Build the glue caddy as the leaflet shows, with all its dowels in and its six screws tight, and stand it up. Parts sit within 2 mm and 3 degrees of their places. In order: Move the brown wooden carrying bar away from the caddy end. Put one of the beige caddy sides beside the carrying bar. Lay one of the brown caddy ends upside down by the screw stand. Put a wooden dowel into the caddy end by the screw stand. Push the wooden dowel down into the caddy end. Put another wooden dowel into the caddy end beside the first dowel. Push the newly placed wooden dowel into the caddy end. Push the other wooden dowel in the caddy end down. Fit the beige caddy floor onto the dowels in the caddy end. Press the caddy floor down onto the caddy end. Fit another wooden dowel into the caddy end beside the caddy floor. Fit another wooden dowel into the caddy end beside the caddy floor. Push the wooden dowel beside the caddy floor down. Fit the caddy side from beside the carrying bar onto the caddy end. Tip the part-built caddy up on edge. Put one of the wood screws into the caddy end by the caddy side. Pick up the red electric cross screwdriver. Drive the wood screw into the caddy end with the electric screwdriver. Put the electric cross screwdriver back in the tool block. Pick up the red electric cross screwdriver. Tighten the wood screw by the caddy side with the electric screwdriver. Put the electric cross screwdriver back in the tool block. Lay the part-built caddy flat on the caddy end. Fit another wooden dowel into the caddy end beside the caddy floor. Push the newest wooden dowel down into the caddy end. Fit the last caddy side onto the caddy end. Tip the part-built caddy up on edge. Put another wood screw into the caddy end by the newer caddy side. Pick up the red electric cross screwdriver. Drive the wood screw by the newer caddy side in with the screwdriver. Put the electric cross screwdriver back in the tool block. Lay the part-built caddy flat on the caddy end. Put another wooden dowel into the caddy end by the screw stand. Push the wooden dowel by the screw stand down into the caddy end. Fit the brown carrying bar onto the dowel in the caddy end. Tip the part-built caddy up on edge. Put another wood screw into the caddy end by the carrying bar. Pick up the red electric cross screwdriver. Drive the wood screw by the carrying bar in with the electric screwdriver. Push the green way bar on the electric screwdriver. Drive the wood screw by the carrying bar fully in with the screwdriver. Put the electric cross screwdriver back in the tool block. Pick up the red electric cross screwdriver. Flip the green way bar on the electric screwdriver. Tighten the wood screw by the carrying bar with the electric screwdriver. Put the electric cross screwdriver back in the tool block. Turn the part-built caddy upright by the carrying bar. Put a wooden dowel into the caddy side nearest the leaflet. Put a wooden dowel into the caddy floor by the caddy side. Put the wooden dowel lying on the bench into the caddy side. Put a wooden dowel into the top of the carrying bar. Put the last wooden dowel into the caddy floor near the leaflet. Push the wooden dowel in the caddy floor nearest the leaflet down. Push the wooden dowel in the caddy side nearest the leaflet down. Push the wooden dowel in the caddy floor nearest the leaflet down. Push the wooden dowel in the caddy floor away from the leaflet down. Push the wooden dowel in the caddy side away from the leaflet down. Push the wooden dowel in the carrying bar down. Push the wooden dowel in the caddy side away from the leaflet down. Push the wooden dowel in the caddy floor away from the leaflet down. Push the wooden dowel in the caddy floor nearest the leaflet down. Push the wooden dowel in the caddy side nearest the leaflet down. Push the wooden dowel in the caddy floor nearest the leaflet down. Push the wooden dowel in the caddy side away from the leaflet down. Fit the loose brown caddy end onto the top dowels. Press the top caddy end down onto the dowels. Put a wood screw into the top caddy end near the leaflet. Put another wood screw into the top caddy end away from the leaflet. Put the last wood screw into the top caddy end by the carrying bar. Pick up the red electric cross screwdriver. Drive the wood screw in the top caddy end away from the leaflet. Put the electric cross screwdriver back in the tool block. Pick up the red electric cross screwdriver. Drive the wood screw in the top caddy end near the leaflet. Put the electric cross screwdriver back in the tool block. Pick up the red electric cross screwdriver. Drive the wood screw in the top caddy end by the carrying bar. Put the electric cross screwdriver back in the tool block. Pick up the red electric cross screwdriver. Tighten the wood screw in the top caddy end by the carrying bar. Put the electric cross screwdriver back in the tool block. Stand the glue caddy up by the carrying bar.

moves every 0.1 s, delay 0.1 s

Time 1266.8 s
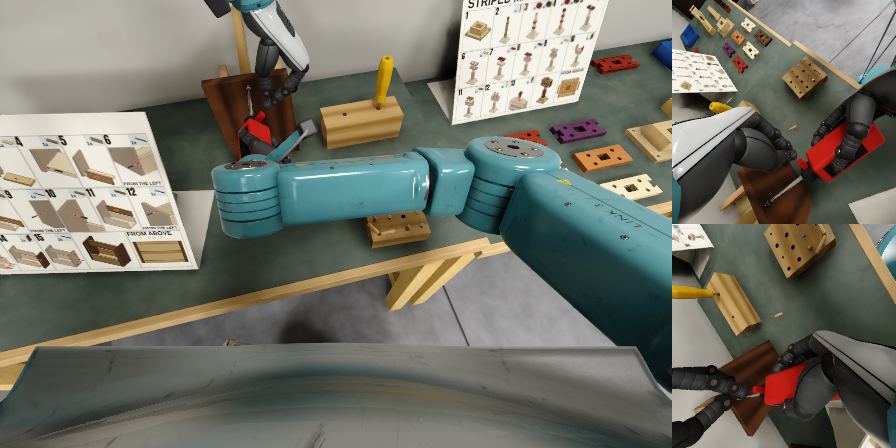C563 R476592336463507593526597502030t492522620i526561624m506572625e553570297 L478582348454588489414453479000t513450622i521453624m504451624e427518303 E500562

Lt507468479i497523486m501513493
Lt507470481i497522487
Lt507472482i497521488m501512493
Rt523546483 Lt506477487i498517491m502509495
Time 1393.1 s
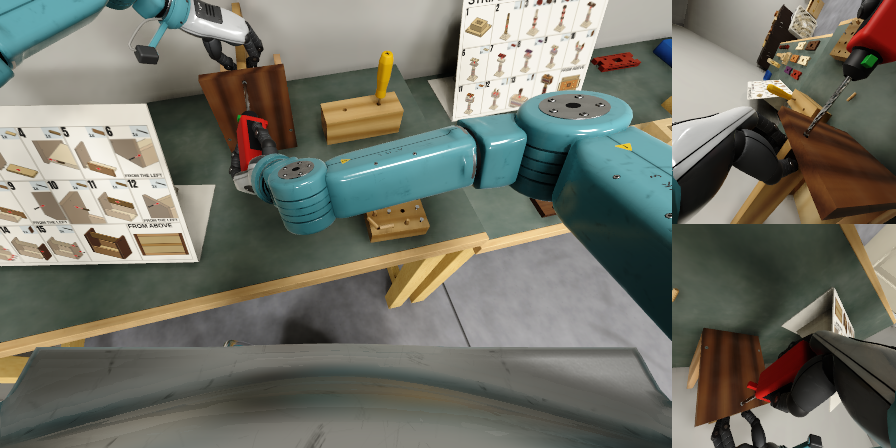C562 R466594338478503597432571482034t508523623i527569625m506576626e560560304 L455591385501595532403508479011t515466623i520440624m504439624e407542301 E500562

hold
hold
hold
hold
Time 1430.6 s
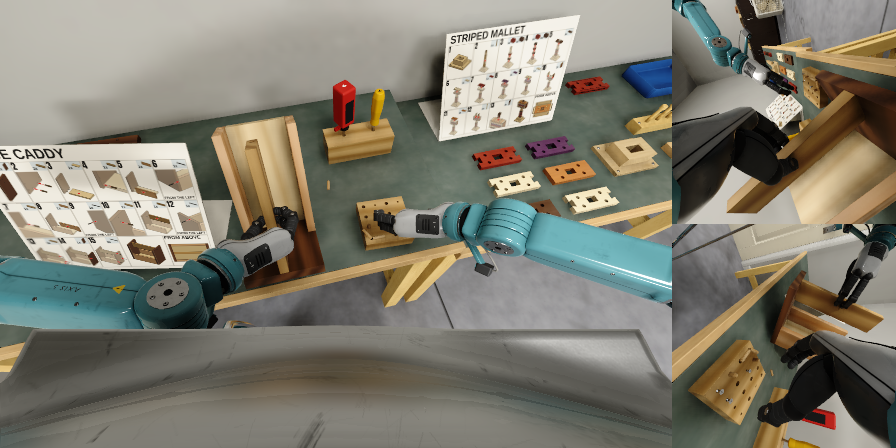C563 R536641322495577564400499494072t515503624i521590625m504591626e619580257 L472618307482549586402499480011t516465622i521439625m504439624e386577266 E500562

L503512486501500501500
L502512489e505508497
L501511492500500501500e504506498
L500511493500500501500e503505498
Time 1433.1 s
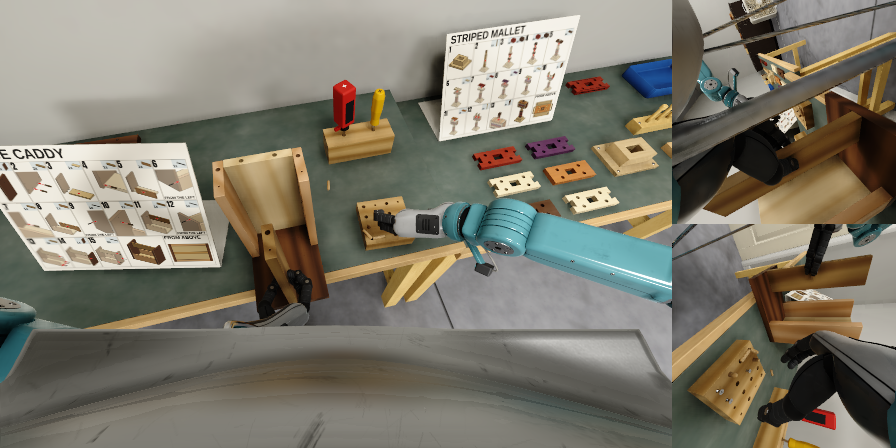C563 R536641322496577564400499494072t515503624i521590625m504591626e619580257 L477636285481541589402498480011t517465623i521439624m504439623e395594256 E500562

L501503498
hold
hold
hold
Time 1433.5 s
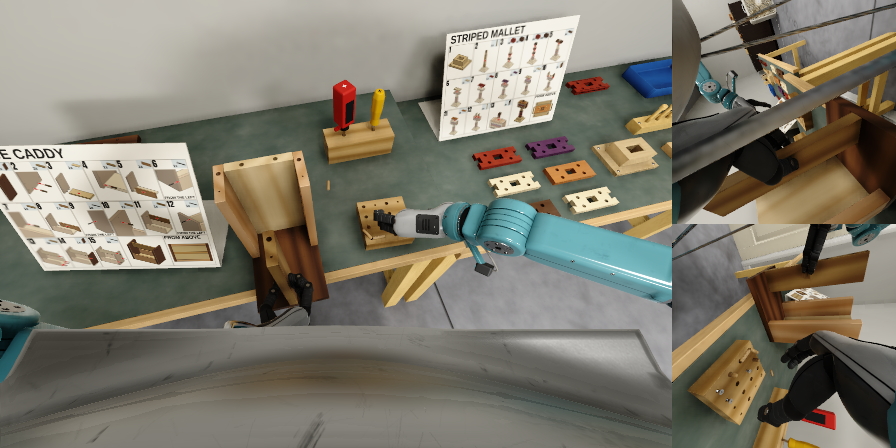C563 R536641322496577564400499494072t515503624i521590625m504591626e619580257 L477638284481540590402498480011t517465623i521439624m504439623e396594255 E500562

L500500501
L499500503
L498500505t504461478i498528485m500513495
L497500508
L497500510
L497500511
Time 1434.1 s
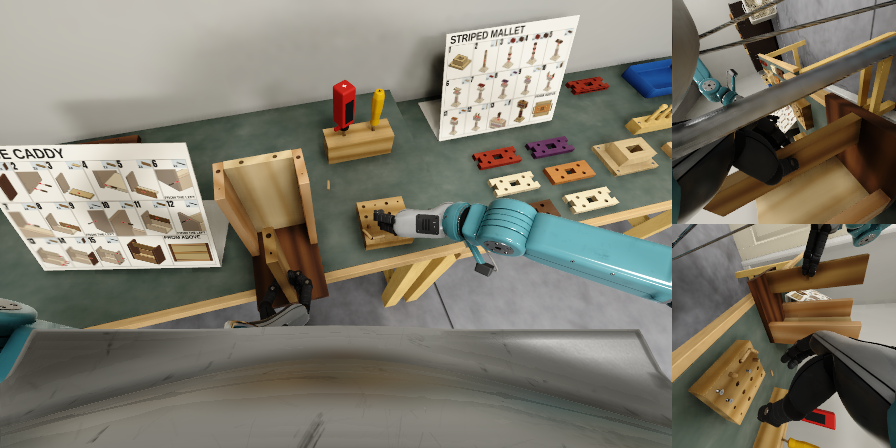C562 R536641322496577564400499494072t515503624i521590625m504591626e619580257 L477638287481540590402498480011t516465623i521439624m504439624e395593256 E500562

L496500511
L496501512
L496501512
L497501511
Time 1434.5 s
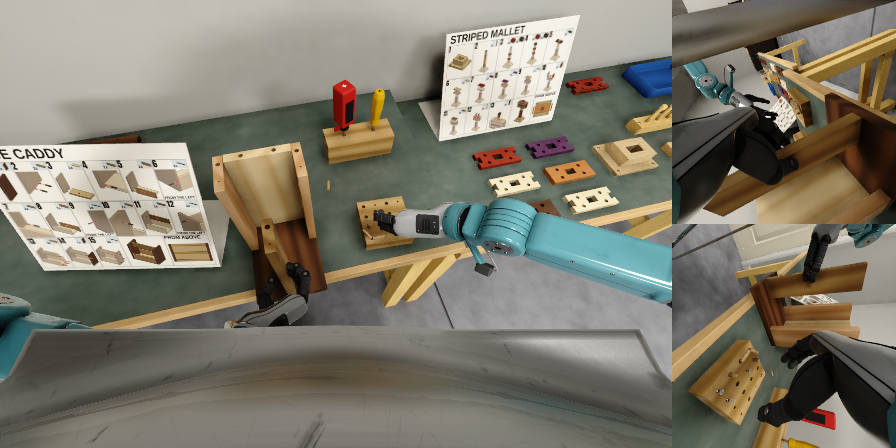C562 R536641322496577564400499494072t515503624i521590625m504591626e619580257 L476638291481541589402499480011t516465623i521439624m504439624e394592257 E500562

L498500510
L498500509
L498501507
hold
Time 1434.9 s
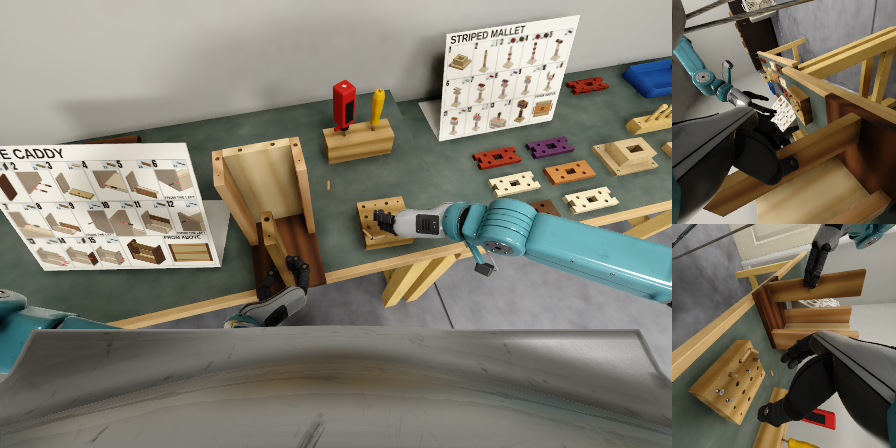C562 R536641322496577564400499494072t515503624i521590625m504591626e619580257 L475638293481541590402499480011t516465623i521439624m504439624e394591258 E500562

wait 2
L499500501t501479492i499515494m501507498
L500499499t499500500i500501500m500501500
L501499498t500501500i500499500m500499500
L501499497t500499500m500500499
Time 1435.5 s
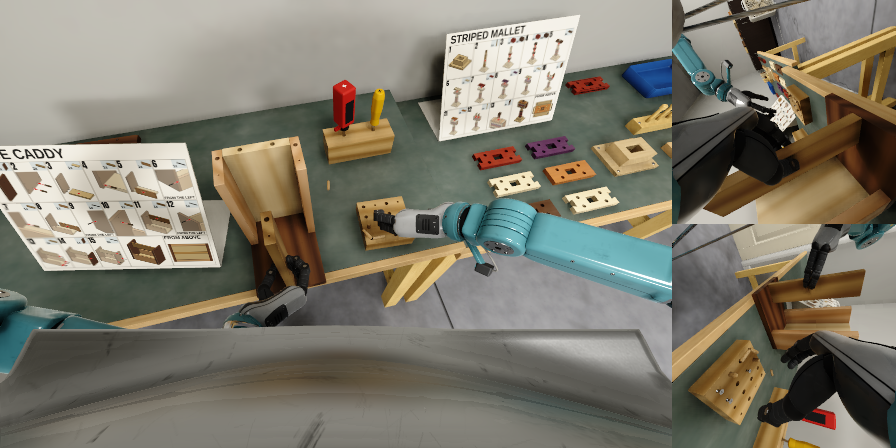C563 R536641322496577564400499494072t515503624i521590625m504591626e619580257 L475638293481541589402498480015t517468623i522438625m504438624e394591258 E500562

L501499495t500499499m500500499
L501499494t500500499i500499500m500499500
Lt500508500i500492500m500492501e502500502
L500500498t499516501i500484500m500483501
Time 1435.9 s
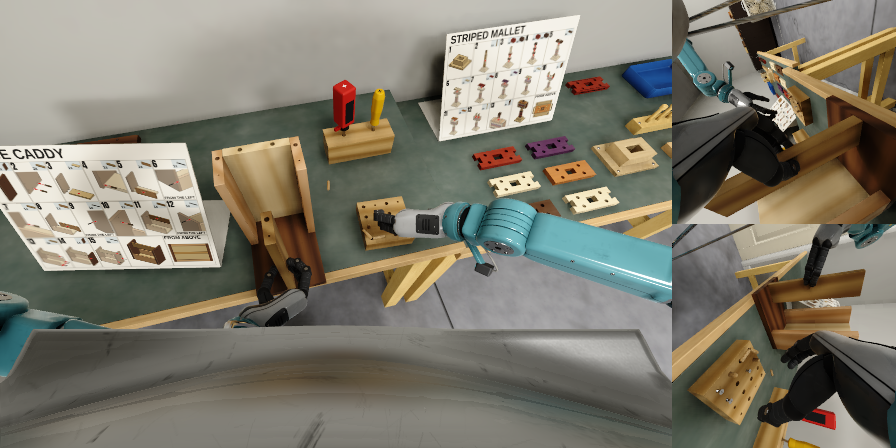C563 R536641322496577564400499494072t515503624i521590625m504591626e619580257 L476637291481541589402498480020t516470623i522435625m504435624e394592258 E500562

Lt499520501i500481500m500481501
hold
Li499495500m500495500
Lt500502500 B500500501
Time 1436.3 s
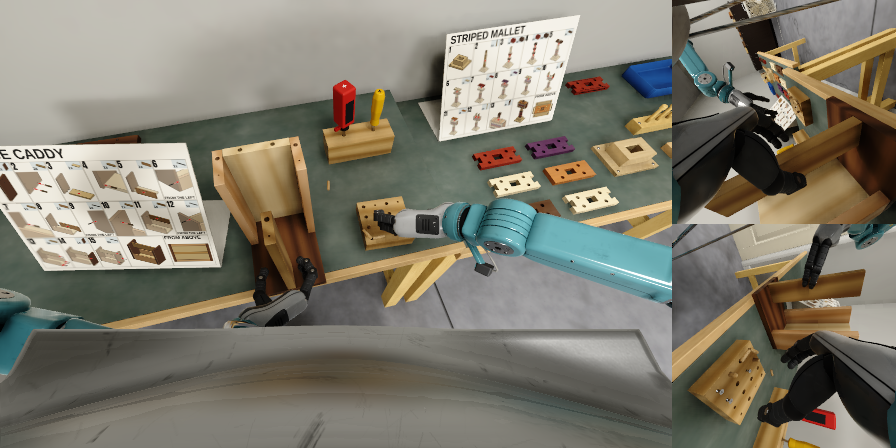C563 R536641322496577564400499494072t515503624i521590625m504591626e619580257 L476637291481541589402498480057t515489624i521417625m504417625e394592258 E500562

R501500499 B500499503
R502500498500501500500 L501500501500501500500 B500498505
R503500498 L501500501500502500500 B500497507
R503500498500502500500 L501500501500502500500 B501497509
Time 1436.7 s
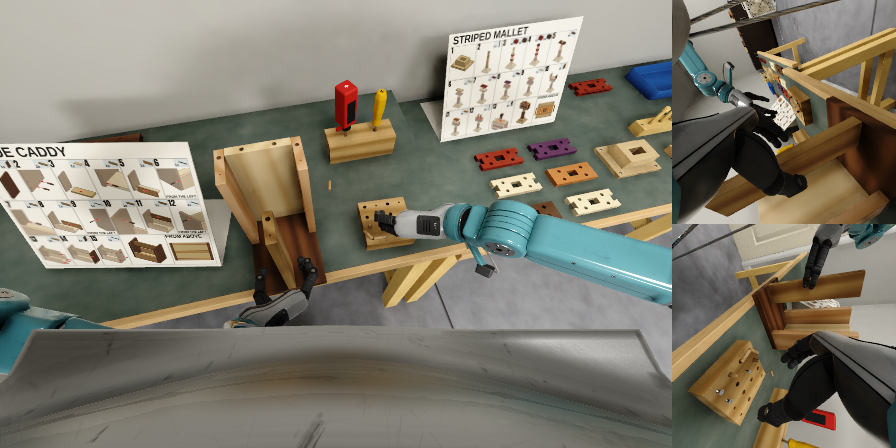C563 R537641322496577564400499494072t515503624i521590625m504591626e620580257 L476637291482541589402498481057t515489624i521417625m504417625e394591258 E500562

R503500497500502500500 L501500501500502500500 B501496510
R504500496500503500500 L501500502500502500500 B501496512
R505500496500503500500 L502500502500503500500 B500495514
R505500495500503500500 L502500502500503500500 B500495515
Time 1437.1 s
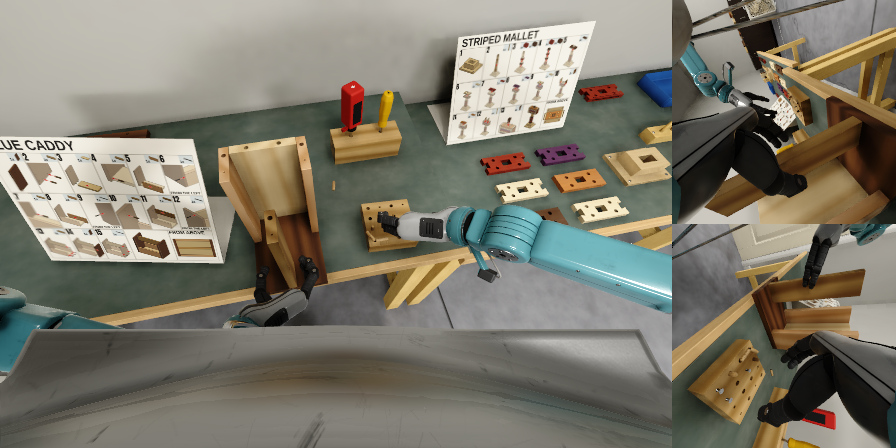C562 R536638324498577564400499497072t515503624i521590625m504591626e617577258 L474634295484541590401498483057t515489624i521417625m504417625e391587262 E500562

R505500495500503500500 L502500502500503500500 B501494517
R506500494500504500500 L502500502500504500500 B501493518
R506500494500504500500 L502501503500504500500 B501493519
R506500493500504500500 L503500502500505500500 B501493520
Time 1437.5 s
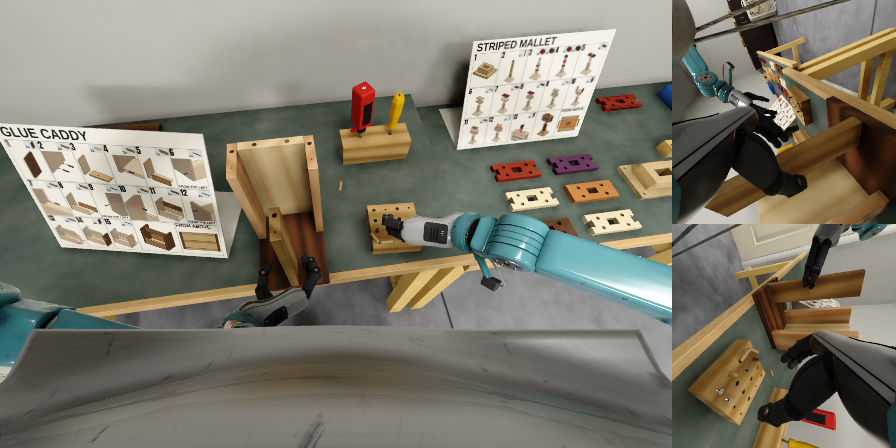C562 R538638322501577564400499502072t515503624i521590625m504591626e618578254 L475634296489541591401498488057t515489624i521417625m504417625e390586263 E500562

R506500493500505500500 L503500502500505500500 B501493522
R506500493500505500500 L503500503500504500500 B501492523
R507501492500504500500 L503500503500504500500 B501492523
R507500491500504500500 L503500503500505500500 B501492523
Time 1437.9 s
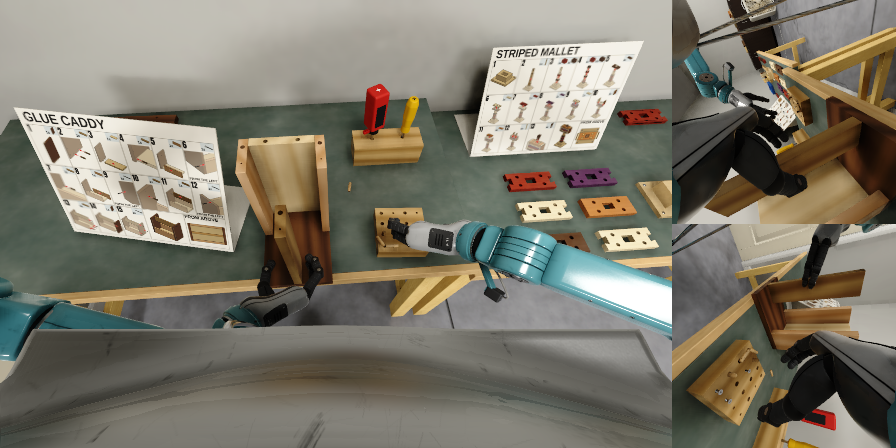C562 R539634323505577564400499509072t515503624i521590625m504591626e617575252 L474630301495541591400498495057t515489624i521417625m504417625e387580269 E500562

R506500491500505500500 L503500502500505500500 B501492523
R506500492500505499500 L503500502500505500500 B501491523
R506500492500505500500 L503500503500505500500 B501491523
R507500492500505500500 L503500503500505500500 B501492523
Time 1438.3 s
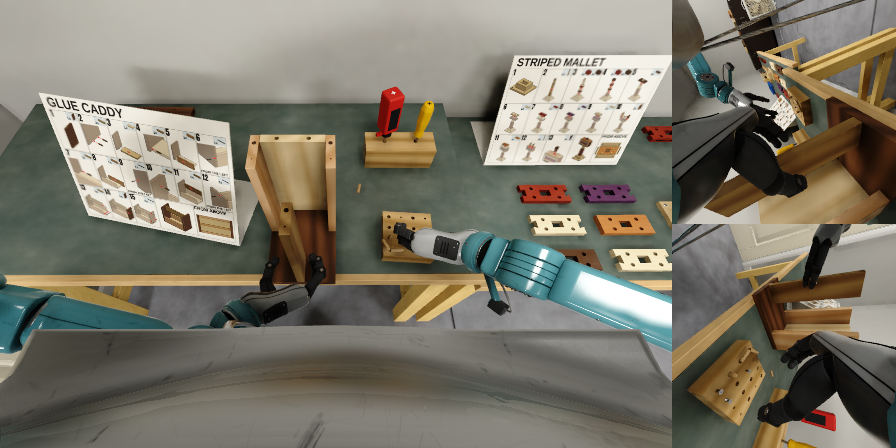C562 R547637316510577563401499516072t515503624i521590625m504591626e623579245 L481634300502541591400498503057t515489624i521417625m504417625e391582266 E500562

R506500491500505500500 L503500502500505500500 B501492523
R504500492500504500500 L503500502500504500500 B501492522
R505501492500504500500 L503500502500504500500 B501493521
R505500492500504500500 L504500502500504500500 B501493520
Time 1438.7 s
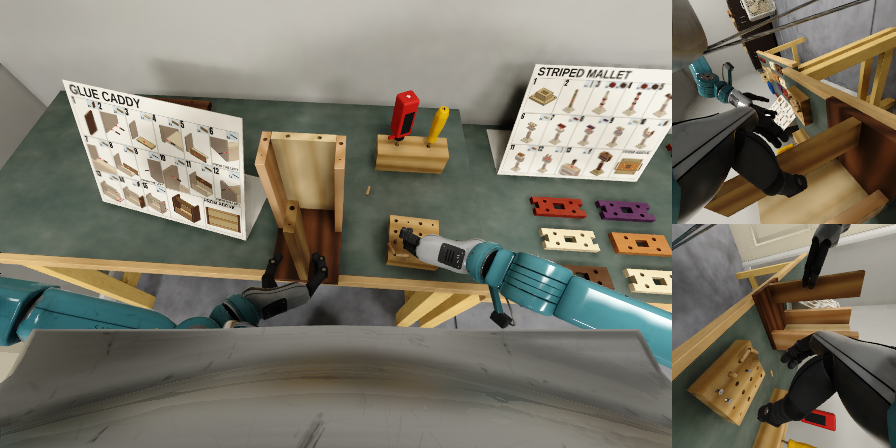C562 R551638314514577563402499522072t515503624i521590625m504591626e625580241 L484635302507541591400498509057t515489624i521417625m504417625e392581269 E500562

R504500492500504500500 L503500502500504500500 B501493519
R504500493500504500500 L503500502500504500500 B501493518
R504500494500504500500 L502500501500504500500 B501494517
R503500494500503500500 L502500501500503500500e500496505 B501495515
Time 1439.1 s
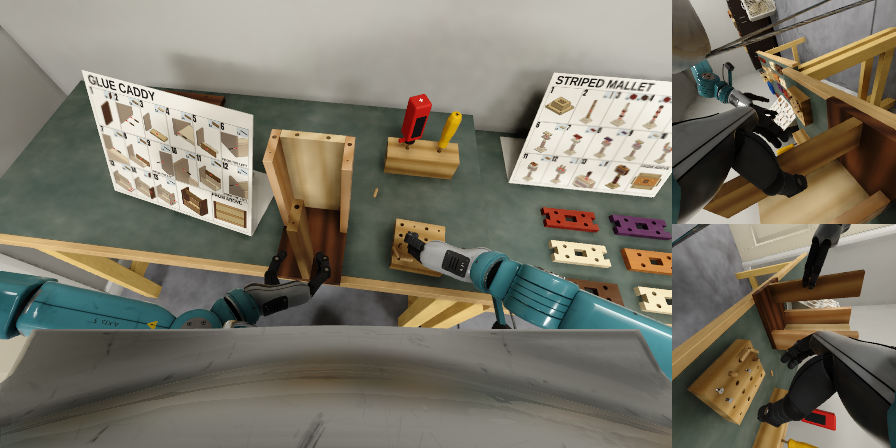C562 R553638311517577562404499528072t515503624i521590625m504591626e625580237 L486635302513541590401498515057t515489624i521417625m504417625e392580270 E500562

R502500495500503499500 L502500501500502500500 B501495514
R502500495 L502500502500502500500 B500496512
R502500496500502500500 L502500501500502500500 B500496510
R502500496 L501500500500502500500 B500497509
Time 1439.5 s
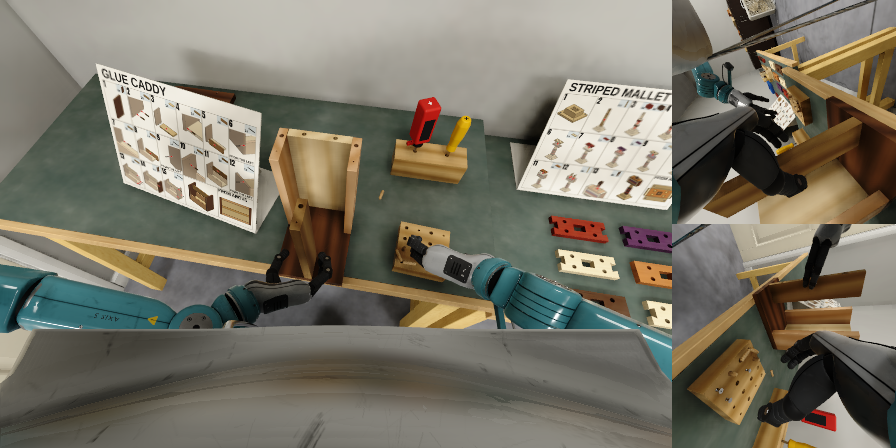C562 R550635303521577561406500533072t515503624i521590625m504591626e619577228 L482632299517541590402498520057t515489624i521417625m504417625e387575269 E500562

R501500497500502500500 B501498507
L500500501500501500500 B501498505
hold
hold
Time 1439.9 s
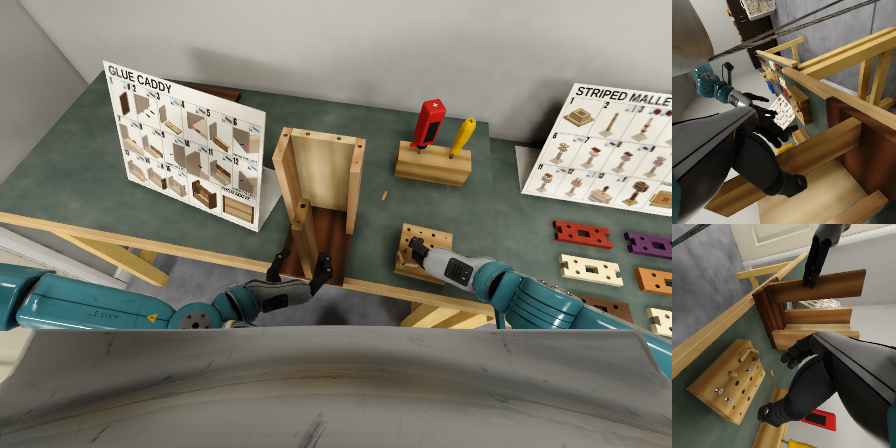C562 R550635303523577560406500535072t515503624i521590625m504591626e619577227 L482632299519541589402498522057t515489624i521417625m504417625e387575269 E500562

R500500499
hold
hold
hold
hold
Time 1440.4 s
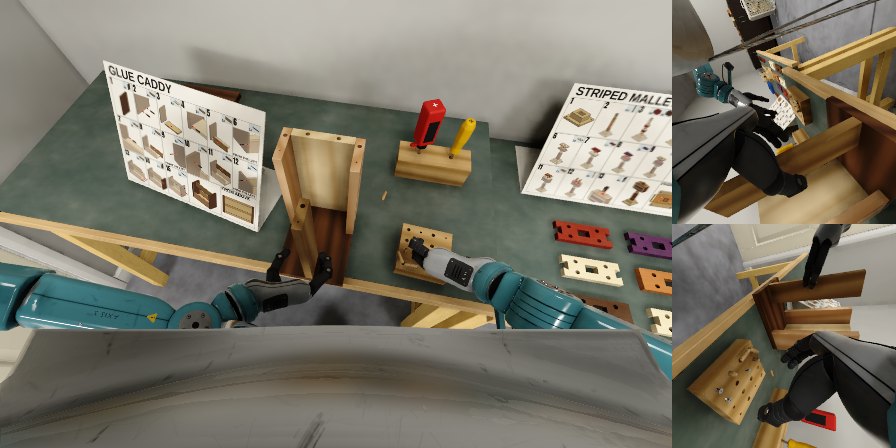C562 R550635302523577560406500535072t515503624i521590625m504591626e619577226 L482632299519541589402498522057t515489624i521417625m504417625e386575269 E500562

Rt500497500i499503500m500492498
Rt500492500i497509500m501470486
Rt500488500i495512499m501459468
Rt500488499i495511498m502465457
Rm501483468
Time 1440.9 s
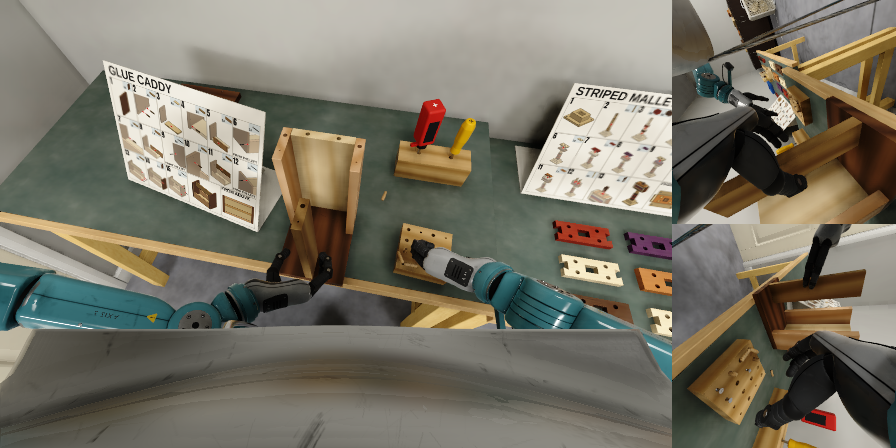C562 R550635302523577560406500535069t515493624i517602625m505553602e619577226 L482632299519541589402498522057t515489624i521417625m504417625e386575269 E500562

hold
Rm501498493
Rm500500495
R500500500500501500500t500501500i500499500 L499499498t500499500i500501500m500501500
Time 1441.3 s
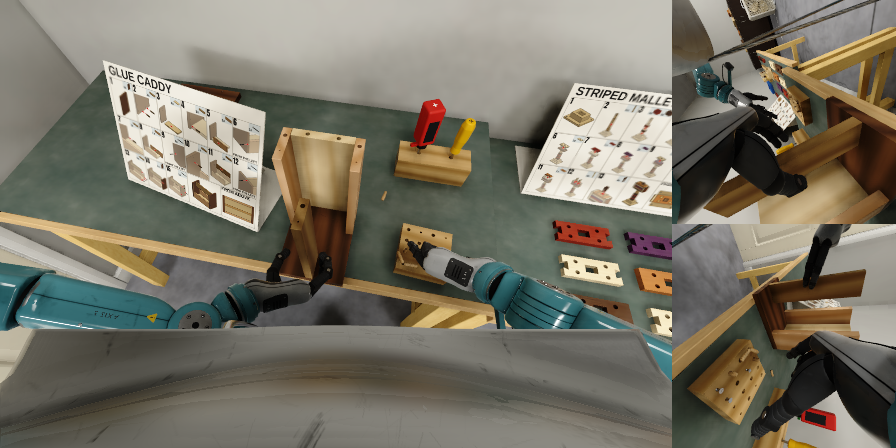C562 R550635302523577560406500535071t515488623i515606624m506543577e619577226 L482632299519541589402498522057t515489624i521417625m504417625e386575269 E500562

R499501501500503500500t500508502i500492502m500500498 L497496492
R497502502500505500500t500502501i500497501 L494494486499500499500m501500500
R495503503500508500500t500502501i500498501 L490491483499499498500t500491500i500505500m500502500
R493503504500510500500t500504500i500496500 L485488484499499498500t500496500i500503500m500503500
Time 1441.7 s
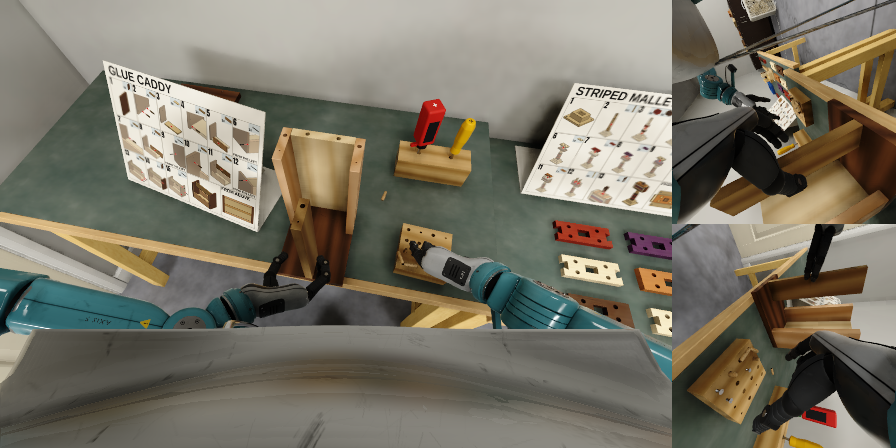C562 R550635303525577559408500539064t515493624i515601625m506543574e617579226 L481630296520541589402499522056t515488624i521418625m504418625e384574267 E500562

R493504505500511500500t500509502i500490502 L480487493498499497500t500491500i500506500m500504500
R494504505500511501500t500499500i500499500 L476487504497498495500t500501500i501500500m500501500
R494504505499510501500t500501500i500498500 L473488510496498495500t500499500i500503500m500505500
R494504505499510500500t500503499 L473488513496498495500t500491499i500507500
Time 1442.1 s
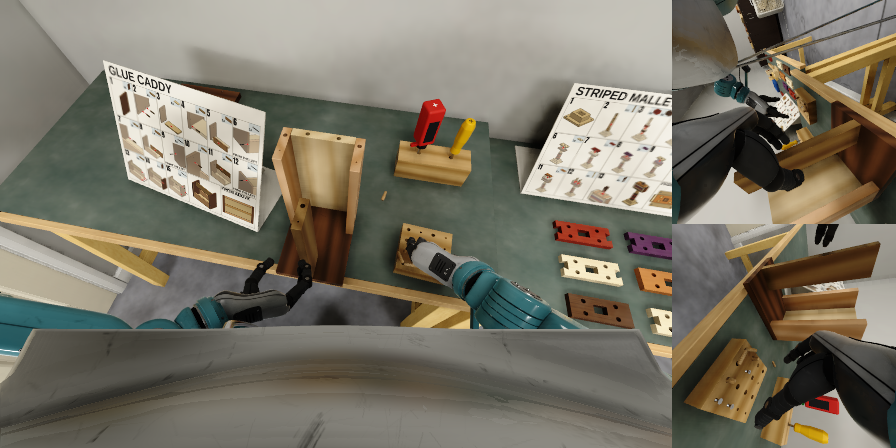C562 R547637305533577554415499553057t515497625i515595626m506543574e608588223 L473625293520543588402504520044t515481624i521423625m504421625e377568261 E500562

R494504505500511500500t500508499i500497499 L474487516497498495500t500501500i500500501m500501500e484473488
R494503505500511500500t500509499i500494499 L477485519497498495500t500497500i500503500m500504500
R494503505500511500500t500503500i500497500 L483483523495497493500t500495499i500505499
R494504506500511500500t501515500i501483500m500500498 L489482527493496490500t500501500i500502499m500501500
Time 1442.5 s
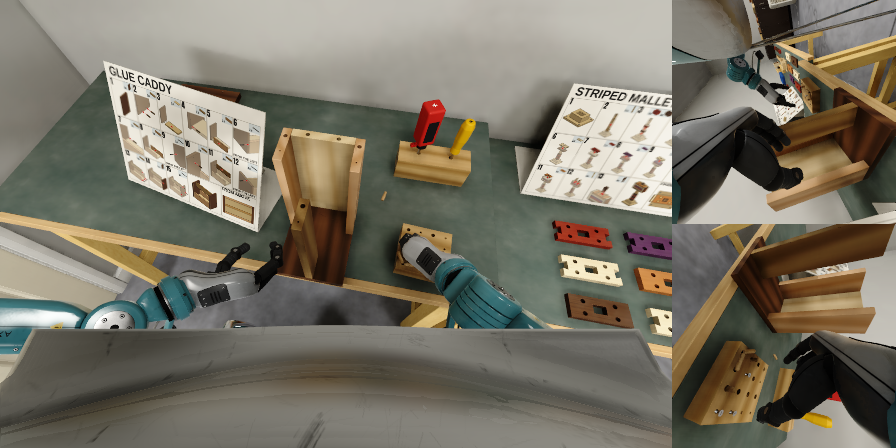C562 R545639307542578547426500567047t515504624i515590625m506543574e596597221 L461619301521547586402514516038t515479624i521426625m504426625e368555255 E500562

R494504506500510500500t500503500i500496500m500500501 L492481528493496490500t500499500i500503500m500504500
R494504505500510500500t500506500i500494500 L494480528493496490500t500492499i500505499m500504499
R495504505500511500500t500502500i500497500 L495480528493496490500t500502501i500499501m500501500
R495504505500511501500t500507500i500495500 L496480528493496490500t500498501i500502501m500504501
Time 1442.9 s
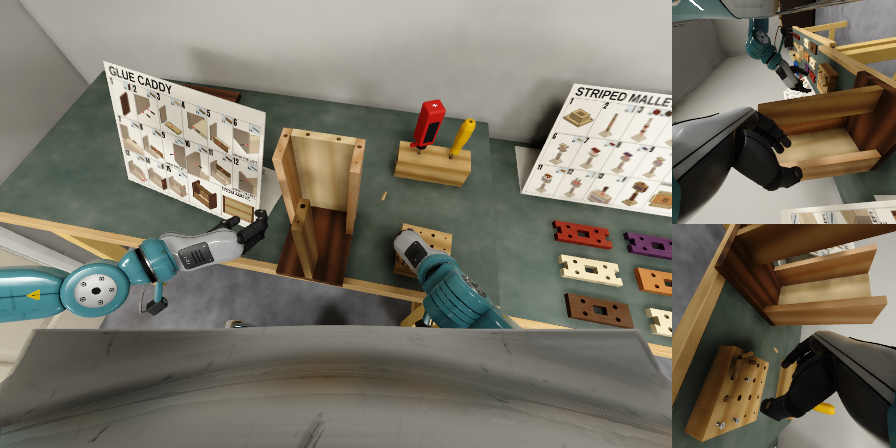C562 R543641308548578541436500577037t515511625i515583625m506543574e587601221 L458611311523552582404528509030t515475624i521431625m504430625e367551254 E500562

R495504505499511501500t500503500i500495500 L497480528493496490500t500495500i500503500m500502500
R495504505499510500500t500505500i500495500 L497481529493496489500t499500500i500501500m500501500
R494504505500510500500i500495500 L497481529493496489500t500499500i500501500m500501500
R494504505500511500500t500507500i500495500 L498481528493496490500t501490498i500507499m500505499
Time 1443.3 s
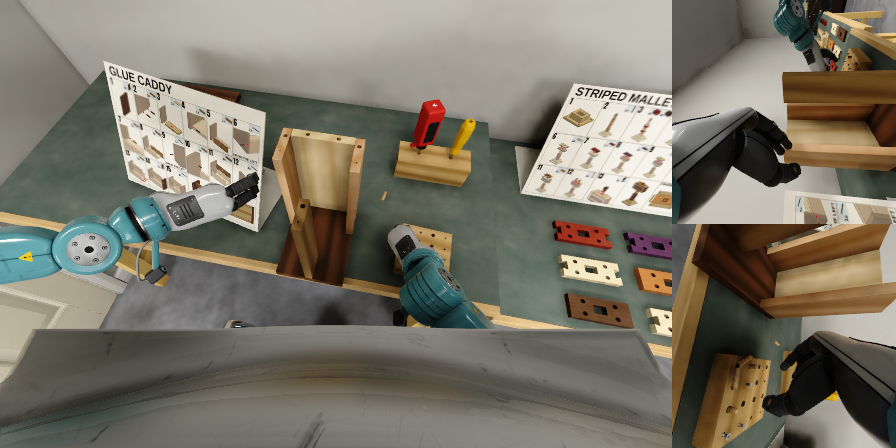C562 R541643310553579532449500586028t515516625i515576626m506543575e577605222 L456603323526557578409542500024t515472624i521433625m504432625e367549256 E500562

R495503505500511500500t500510500i500495500e481506508 L500482529493497491500t500498500i500503500m500503500e504496514
R496504505500510500500t500507500i500495500e488505512 L502484530494497491500t501492498i500506499m500503499
R497505504500507500500t500505500i500495500e493503512 L505484531494496492500t499504501i500498501m500500501
R497506503500505500500t500505500i500494500e497501510 L506484530494496492500
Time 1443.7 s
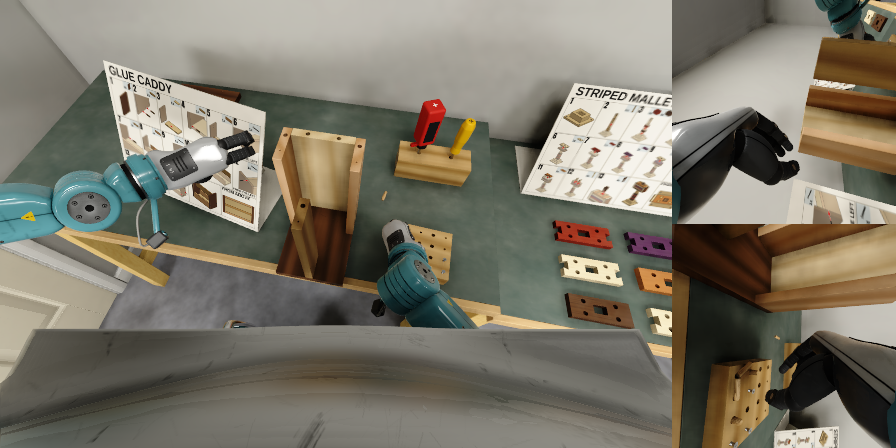C562 R539644313558579522465500594015t516526625i516569626m506543575e568608226 L457595337531561573417555489015t516466623i521438625m504436625e370547263 E500562

R497507501t500503499i500497499e501500508 L505484530494497492500
R498508501t501514496i502486496m500500498e503500506 L505485530494497492500i500499500
R500510501t500502500i500497500m500501500 L505486530494497492500
R500509501t500508498i500492498m500500498 L504486530495497492500
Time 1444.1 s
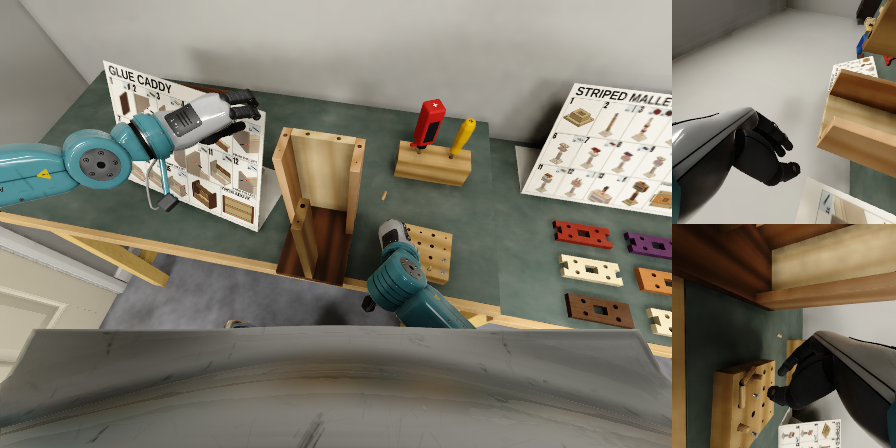C562 R538647313559578520468500595006t516532624i516562624m506543574e568608229 L459589349535564569424562481020t515471624i521436626m504435626e372547269 E500562

R501508500t499494502i498506502m500501500 L503486530495496491500
R501506499t500503499i500497499 L503487529495496492500
R501504500t499496501i499504501m500500501 L503489524495497494500
R500502500i500502501 L502492518496498495500
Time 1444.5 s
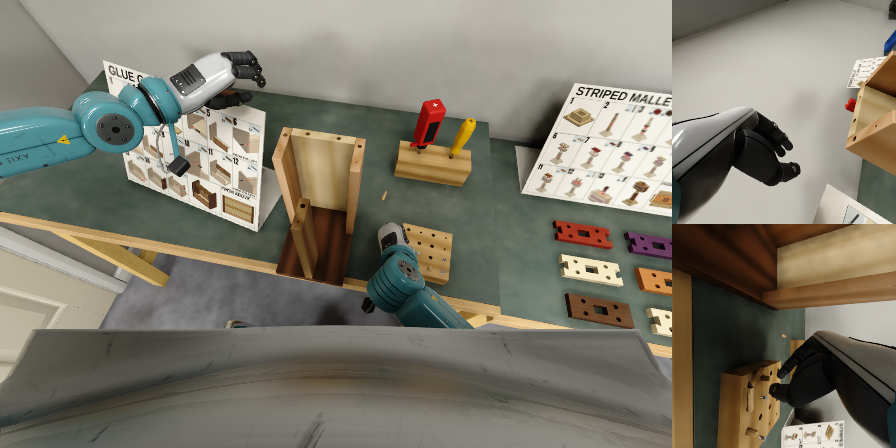C562 R538651313559578520468500595002t516534623i516559624m506544573e569607229 L462582363540565565434570471021t515471624i521435626m504435626e378548277 E500562

R500501500 L501495512498499496500
L501497508499499498500
hold
hold
